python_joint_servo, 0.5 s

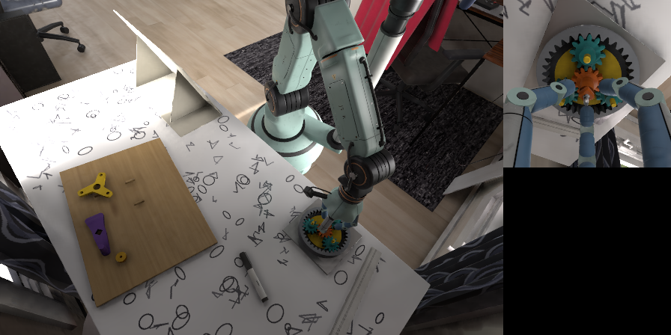R joints -53 6 118 -17 47 -104, 262 311 72, 3 1 -100, -97 22 -3, 33, tips 0 -25 147, 21 12 147, -21 12 147. Torso joints 48. Base. Camera 686 252 753, -54 -26 -80, -54 84 9
arm.servo_j([-0.929, 0.106, 2.058, -0.289, 0.827, -1.810])
arm.gripper.move(0.033)
arm.move_thumb(0.000, -0.025, 0.147)
arm.move_index(0.021, 0.012, 0.147)
arm.move_middle(-0.021, 0.012, 0.147)
torso.move(0.048)
base.move(0.000, 0.000, 0.000)

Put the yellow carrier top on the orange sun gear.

arm.servo_j([-0.811, -0.027, 2.078, -0.244, 0.907, -1.871])
arm.gripper.move(0.036)
arm.move_thumb(0.000, -0.026, 0.147)
arm.move_index(0.022, 0.013, 0.147)
arm.move_middle(-0.022, 0.013, 0.147)
